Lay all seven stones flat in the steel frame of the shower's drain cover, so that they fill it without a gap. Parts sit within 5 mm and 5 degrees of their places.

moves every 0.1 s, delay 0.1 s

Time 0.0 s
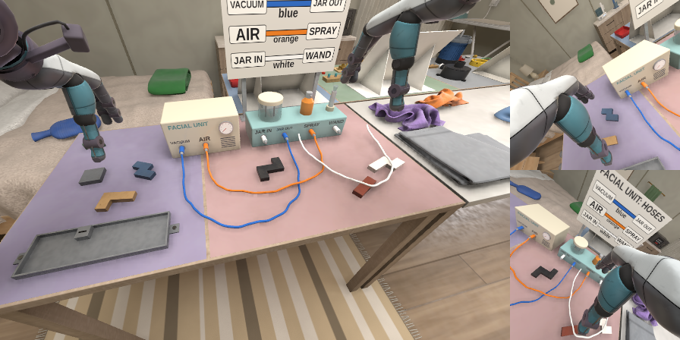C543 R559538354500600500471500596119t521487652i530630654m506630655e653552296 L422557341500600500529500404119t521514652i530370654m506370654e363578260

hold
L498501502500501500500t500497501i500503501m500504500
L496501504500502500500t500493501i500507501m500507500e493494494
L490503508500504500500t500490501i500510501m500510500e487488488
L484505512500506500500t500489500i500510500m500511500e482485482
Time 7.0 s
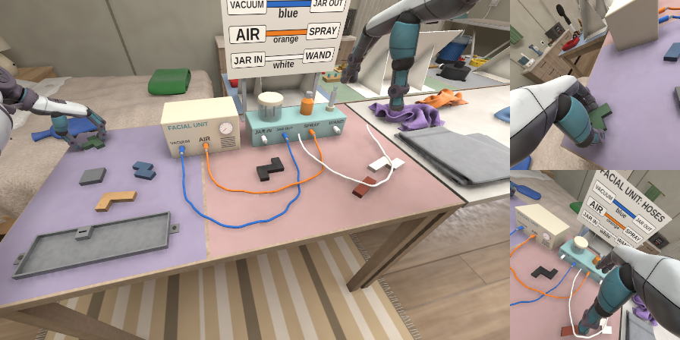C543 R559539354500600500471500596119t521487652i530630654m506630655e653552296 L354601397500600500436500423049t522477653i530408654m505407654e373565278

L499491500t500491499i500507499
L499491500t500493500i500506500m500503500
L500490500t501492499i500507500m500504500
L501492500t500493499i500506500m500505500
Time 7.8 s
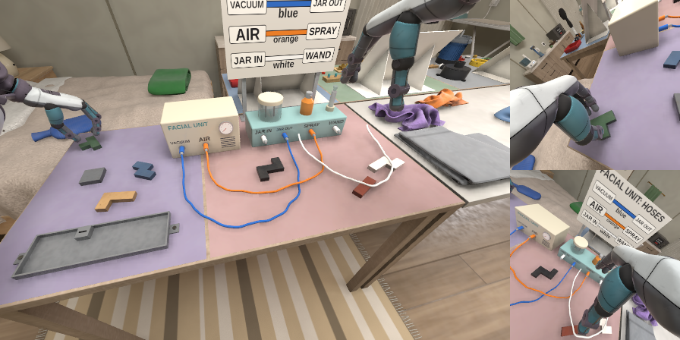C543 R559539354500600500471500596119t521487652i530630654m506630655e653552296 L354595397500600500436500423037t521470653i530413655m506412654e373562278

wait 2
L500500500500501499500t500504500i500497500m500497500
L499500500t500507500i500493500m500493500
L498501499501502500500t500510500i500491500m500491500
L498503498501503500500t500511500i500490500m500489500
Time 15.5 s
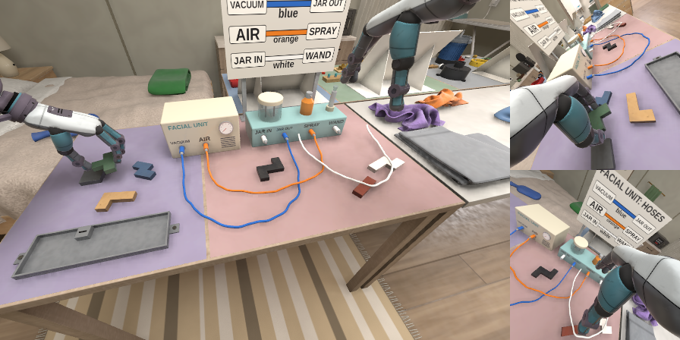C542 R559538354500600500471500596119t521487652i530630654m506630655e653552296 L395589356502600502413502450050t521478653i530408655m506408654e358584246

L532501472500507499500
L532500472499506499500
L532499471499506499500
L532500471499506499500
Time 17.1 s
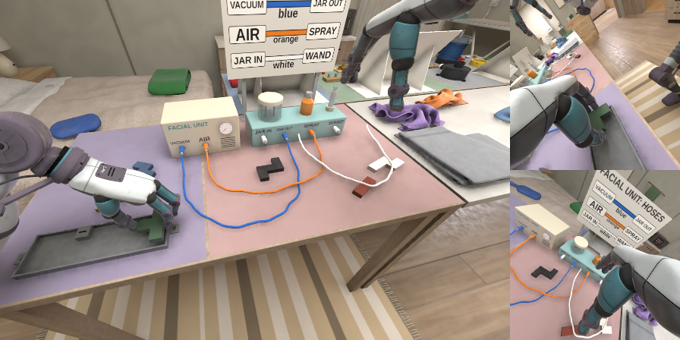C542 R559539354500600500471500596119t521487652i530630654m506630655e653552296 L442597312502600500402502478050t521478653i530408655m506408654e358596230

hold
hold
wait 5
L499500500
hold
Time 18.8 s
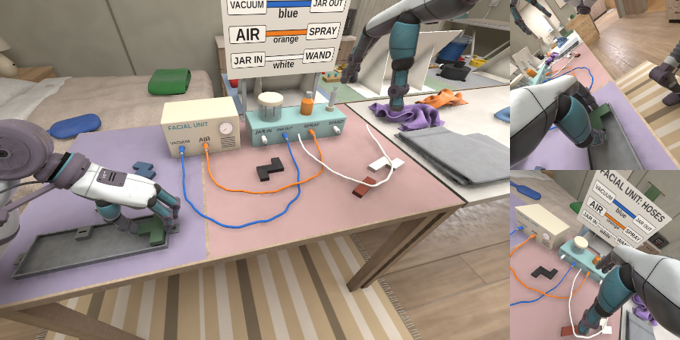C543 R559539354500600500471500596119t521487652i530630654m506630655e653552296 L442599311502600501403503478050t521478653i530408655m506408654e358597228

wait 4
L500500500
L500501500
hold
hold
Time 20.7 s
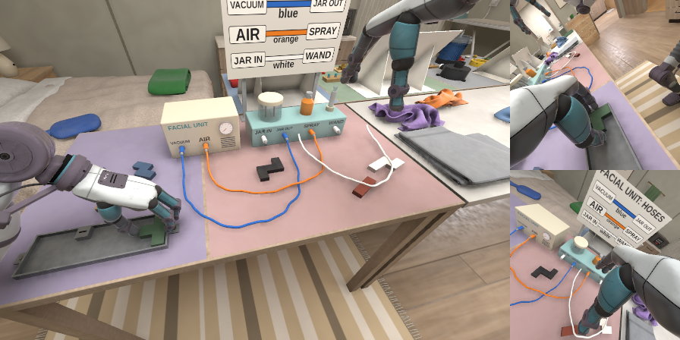C543 R559539354500600500471500596119t521487652i530630654m506630655e653552296 L442599311502600501403503478053t521480653i530407655m506407654e358597228

Lt500505500i500493500m500494500
Lt501505500i500493500m500493500
hold
hold
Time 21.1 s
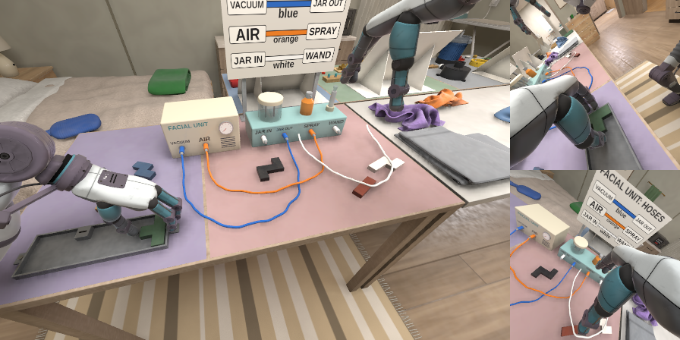C543 R559539354500600500471500596119t521487652i530630654m506630655e653552296 L442599311502600501403503478063t521484653i530401655m505401655e358597228

hold
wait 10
L500501501
hold
L500502500
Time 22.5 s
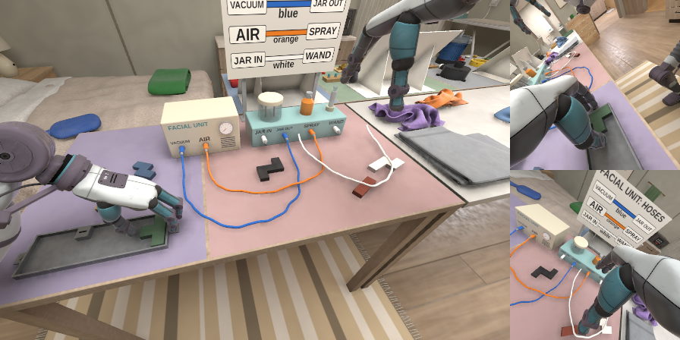C542 R559539354500600500471500596119t521487652i530630654m506630655e653552296 L442600311502600501403503478066t521485653i530399655m505399655e358597228

L501502500
L501502500
L502502500
L502502500
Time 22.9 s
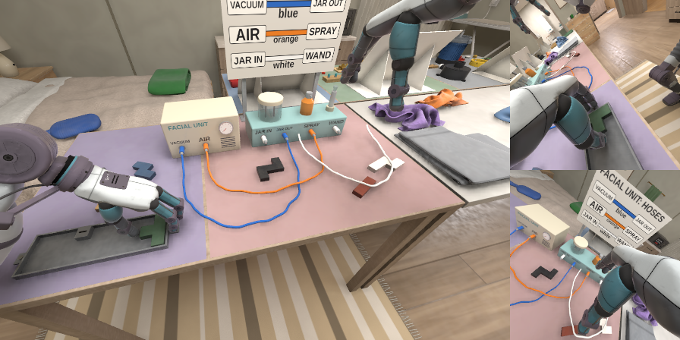C542 R559539354500600500471500596119t521487652i530630654m506630655e653552296 L442600311502600501403503478066t521485653i530399655m505399655e358598228

L503501501
hold
hold
L501500500
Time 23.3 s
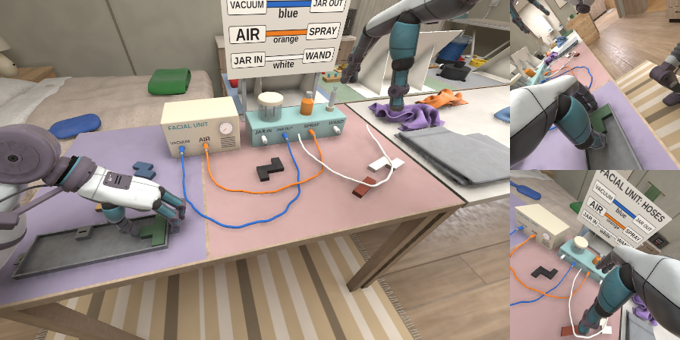C543 R559539354500600500471500596119t521487652i530630654m506630655e653552296 L443601312502600501403503478066t521485653i530399655m505399655e359598228

hold
hold
hold
L499498500
L499496500
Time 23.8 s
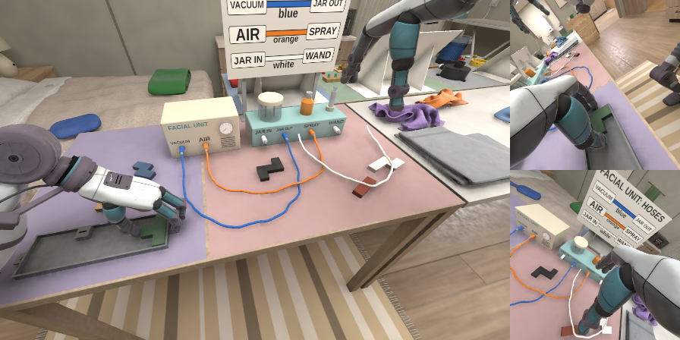C543 R559539354500600500471500596119t521487652i530630654m506630655e653552296 L443601312502600501403503478067t521486653i530399655m505399655e359598229

L498493499
L498491499
L498487499
L498485500
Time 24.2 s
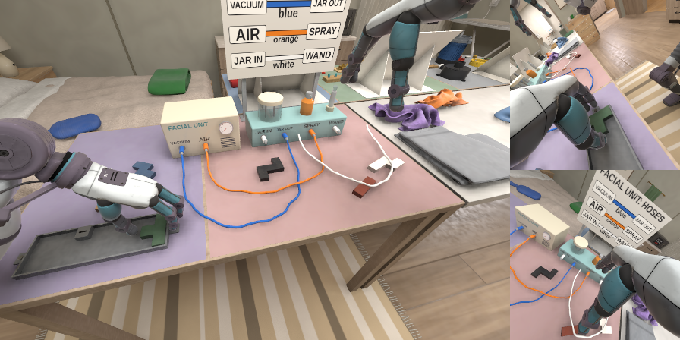C542 R559539354500600500471500596119t521487652i530630654m506630655e653552296 L443597311503600501403503478067t521485653i530399655m505399655e358597229

L499485500
L500487500
L500491500
L500495500
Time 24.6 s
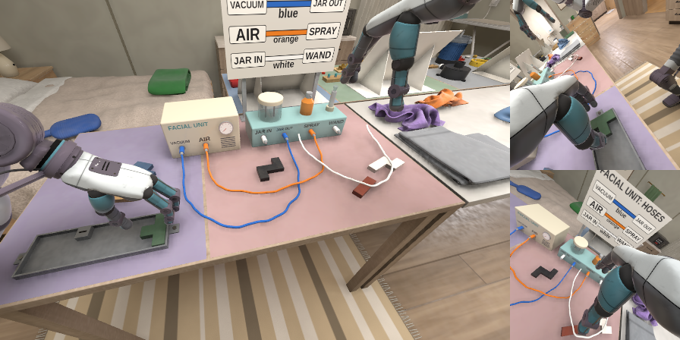C543 R559539354500600500471500596119t521487652i530630654m506630655e653552296 L442591311502600501403503478067t521485653i530399655m505399655e358595232

hold
hold
hold
R500503500500501500500t500503501i500497501m500497500 L497498501
R501507499500503500500t500506501i500493501m500493500e507493492 L493496501
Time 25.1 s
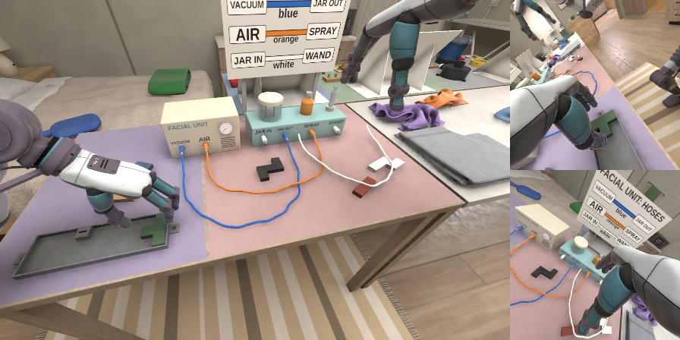C543 R559539354500600500471500596119t521487652i530630654m506630655e653552296 L442591311502600501403503478067t521485653i530399655m505398655e357594232

R502513498500507500500t500509501i500490501m500490500e514487484 L485493501500499500500
R504519497501510500500t500511500i500490500m500489500 L479490502
R505527495501514500500t500511500i500491500m500489500 L471486503500499500500
R506535494500516500500t500511500i500490500m500489500 L465485504500499500500
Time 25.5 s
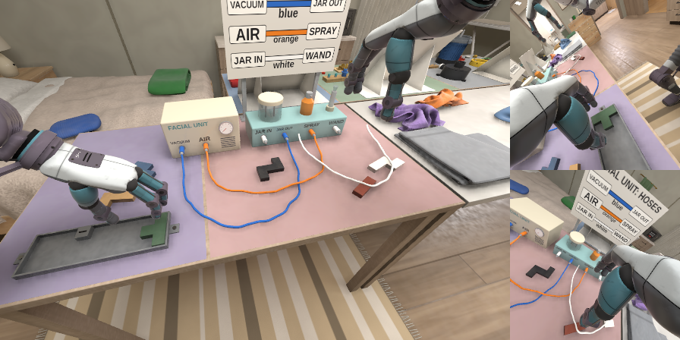C542 R560545354500600501482499598099t522498653i530617655m506618654e657548291 L435587312503600501403503477067t521485653i530399655m505398655e356592231

R506537494500518500500t500510500i500490500m500489500 L462483505
R506536494500518500500t500511500i500490500m500489500 L462483505499499500500
R506536494500518500500t500511500i500490500m500489500 L461486504499498500500
R506535494500518500500t500511500i500489500m500489500 L459490505500498501500
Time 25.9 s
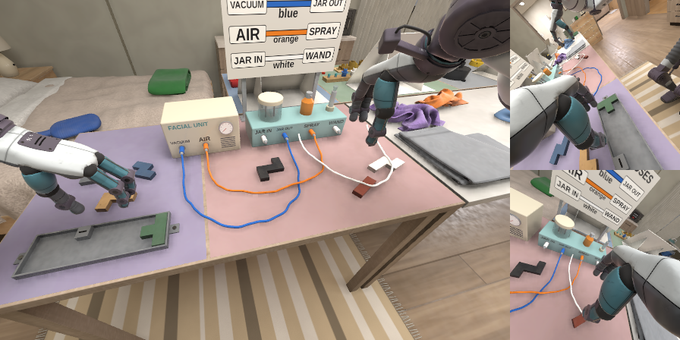C542 R562560351500600500508500600073t522511653i530604655m506604654e661548285 L420580314503600501403503475067t521485653i530399655m505398655e351586227

R505532494501518499500t500510500i500489500m500489500 L458493505500498501500
R504527495501518499500t500509500i500494500m500495500 L458496507
R504519496500518499500t500507500i500495500m500495500 L458498508500499501500
R503512497500517499500t500502500i500496500m500496500e489511515 L460499508500498501500
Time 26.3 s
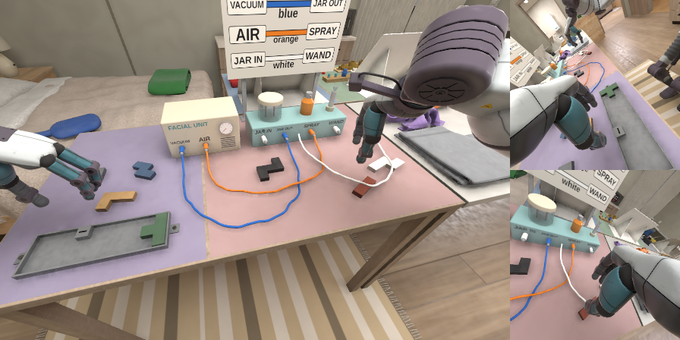C542 R565573349500600501534499594049t521524653i530593655m506593655e660551285 L402577316503600501404503473067t521485653i530399655m505398655e348582222

R502506498500514499500t500498500i500498500m500499500e491503514 L468499507
R501503499500511499500t500503499i500496499m500498499e494496512 L475499505
R500503499499509500500t500501500i500499500m500499500e496488510 L479498504500499501500
R501502499499509500500i500498500m500499500e498480507 L479498504
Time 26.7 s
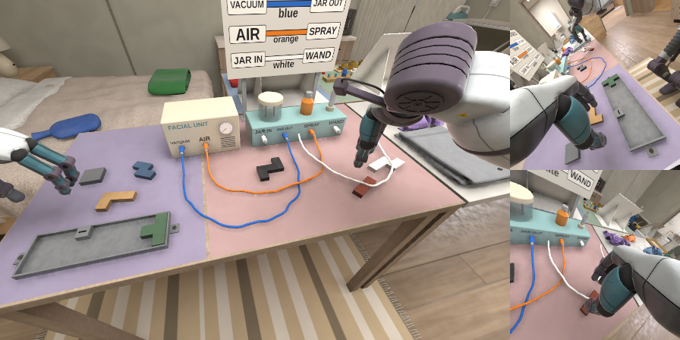C542 R566576348500600502552498585043t522526653i530589654m506590654e657552290 L389577319503600501404503471067t521485653i530399655m505398655e347579221

R501501499500509500500t500505500i500497500m500498500e499477505 L480499503
R501502499500508500500t500501500i500501500m500500501e499478504 L482499502500499500500
R501503499500507500500m500500501e498480504 L483500502
R502502500500507500500i500502500m500501500e497480504 L483499503
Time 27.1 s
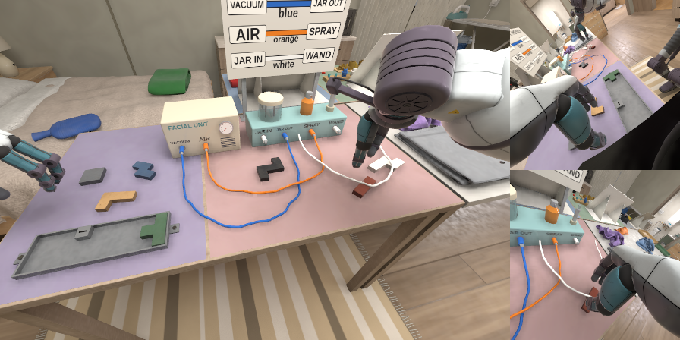C542 R566577348500600501562499578040t522528653i530588655m506589655e657544292 L381576320503600500405503470067t521485653i530399655m505398655e346578220

R502501500500508500500e498479504 L482499503
R501502499500508500500e497479505 L482499503500499501500
R501502498499508500500e496479505 L481499502
R501502499499508500500e495481506 L481500503
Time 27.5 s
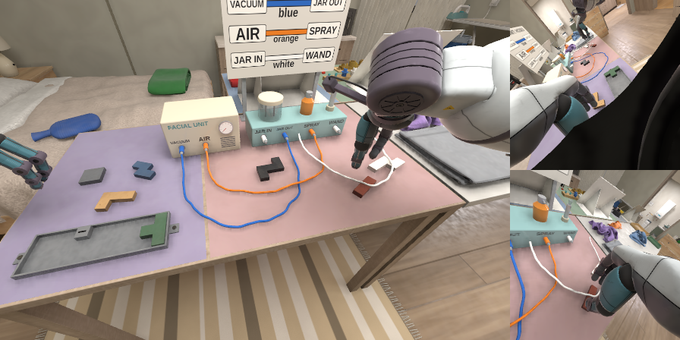C542 R566577347501600501571499571042t521527653i530589655m506589654e656535293 L373576321503600501405503469067t521485653i530399655m505398655e345576221

R501502499500509500500e495480506 L480499503500499500500e495487496
R502503498500511499500e494478507 L476500504500499500500e492483494
R502503498500512499500e491475508 L470496504501498501500
R502504498500514500500e490474508 L466499504
